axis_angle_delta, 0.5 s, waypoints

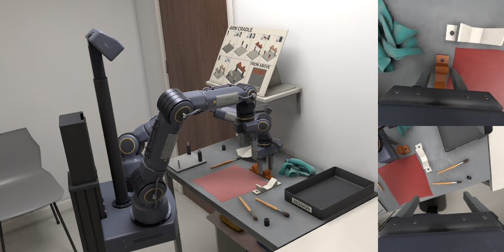R 463 -189 242, 0 0 -100, 0 -100 0, 110. L 617 -6 33, 0 0 -100, -97 -26 0, 49. Base. Camera -104 -1548 913, 23 91 -35, 95 -28 -11

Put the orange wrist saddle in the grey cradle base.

right position: 0.0 0.0 0.0; rotation: -0.55 -0.83 0.00 0.1
left position: -0.2 0.3 -1.4; rotation: 0.30 -0.95 -0.09 0.3; gripper: 4.7
